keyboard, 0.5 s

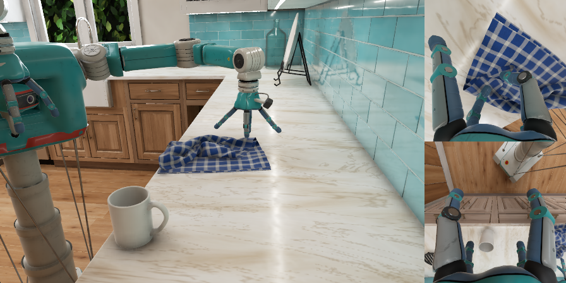R -402 168 601, 0 100 0, 81 0 58, 126, tips 0 -73 123, 72 0 123, 0 72 123, -72 0 123. L 97 316 897, -1 100 1, -22 1 -98, 26, tips 0 20 123, 93 0 112, 0 -19 123, -97 0 108. Camera 401, -1 36 93, 100 3 0

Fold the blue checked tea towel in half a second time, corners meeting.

L> a12 f27 w12 e10
